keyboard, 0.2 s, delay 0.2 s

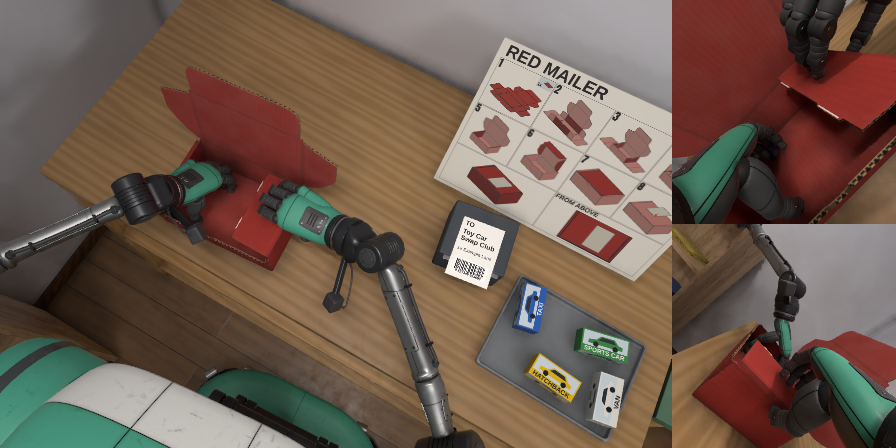R -81 876 333, -35 84 43, -82 -49 30, 40, tips 15 22 124, 20 80 126, 4 73 125, -13 73 122, -28 75 109. L -220 944 386, 0 100 1, -62 0 -79, 68, tips 13 -4 124, 21 -88 125, 4 -86 124, -13 -87 121, -27 -90 109. Base. Camera 960, 1 94 34, 100 -2 0

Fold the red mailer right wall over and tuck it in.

R> a1 f9 w2 i1 e3 l7 x17 L> x4
